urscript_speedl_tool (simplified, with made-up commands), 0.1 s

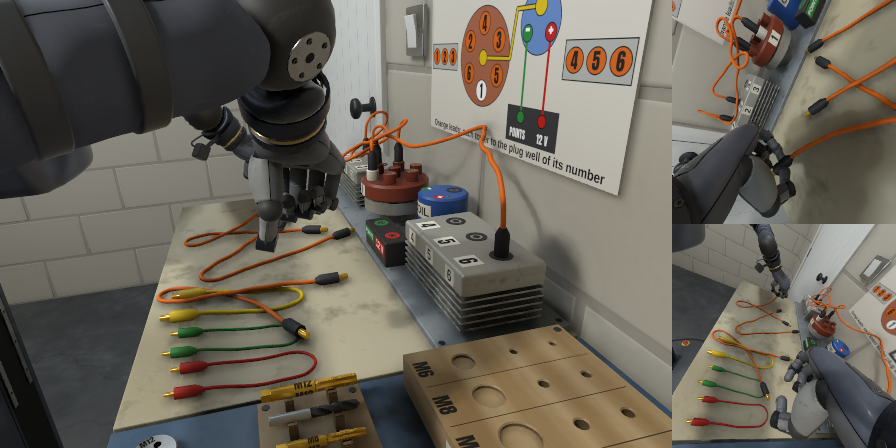R -70 177 408, -17 98 3, 13 -1 99, 11, tips 17 28 107, 17 66 107, 6 43 74, -10 40 66, -21 39 59. L -153 290 927, 4 93 36, -99 0 10, 2, tips 18 -34 105, 18 -58 108, 7 -45 63, -11 -42 56, -22 -42 51. Base. Camera 321, -2 37 93, 100 6 0

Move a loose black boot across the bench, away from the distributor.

right: speedl(in_tool([0.000, 0.000, 0.000, 0.00, 0.00, 0.00]), a=5)
right: rq_move(225)
right: set_thumb([0.000, 0.000, 0.000])
right: set_index([0.000, 0.000, 0.000])
right: set_middle([0.000, 0.000, 0.000])
right: set_ring([0.000, 0.000, 0.000])
right: set_little([0.000, 0.000, 0.000])
left: speedl(in_tool([0.006, 0.147, 0.064, -0.06, -0.02, -0.29]), a=5)
left: rq_move(255)
left: set_thumb([0.000, 0.000, 0.000])
left: set_index([0.000, 0.000, 0.000])
left: set_middle([0.000, 0.000, 0.000])
left: set_ring([0.000, 0.000, 0.000])
left: set_little([0.000, 0.000, 0.000])
set_base([0.000, 0.000, 0.00])
